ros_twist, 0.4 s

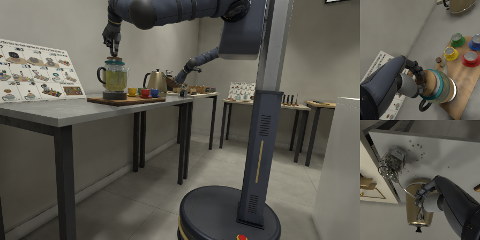R 534 -487 947, 82 -57 -7, 8 23 -97, 0, tips 15 42 124, 23 54 125, 6 53 125, -10 43 56, -22 42 51. L 625 157 1051, 0 0 -100, -76 65 0, 20, tips 15 -30 124, 24 -64 125, 6 -66 125, -10 -43 56, -22 -41 51. Base. Camera -29 1023 931, 31 -93 -19, -94 -33 7

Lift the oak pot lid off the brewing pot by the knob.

right_twist: {linear: {x: -0.017, y: -0.028, z: 0.030}, angular: {x: 0.46, y: -0.26, z: -0.01}}
right_gripper: {position: 0.000}
right_thumb: {thumb_x: 0.000, thumb_y: 0.000, thumb_z: 0.000}
right_index: {index_x: 0.000, index_y: 0.000, index_z: 0.000}
right_middle: {middle_x: 0.000, middle_y: 0.000, middle_z: 0.000}
right_ring: {ring_x: 0.000, ring_y: 0.000, ring_z: 0.000}
right_little: {little_x: 0.000, little_y: 0.000, little_z: 0.000}
left_twist: {linear: {x: 0.000, y: 0.000, z: 0.000}, angular: {x: 0.00, y: 0.00, z: 0.00}}
left_gripper: {position: 0.005}
left_thumb: {thumb_x: 0.000, thumb_y: 0.000, thumb_z: 0.000}
left_index: {index_x: 0.000, index_y: 0.000, index_z: 0.000}
left_middle: {middle_x: 0.000, middle_y: 0.000, middle_z: 0.000}
left_ring: {ring_x: 0.000, ring_y: 0.000, ring_z: 0.000}
left_little: {little_x: 0.000, little_y: 0.000, little_z: 0.000}
cmd_vel: {linear: {x: 0.000, y: 0.000}, angular: {z: 0.000}}
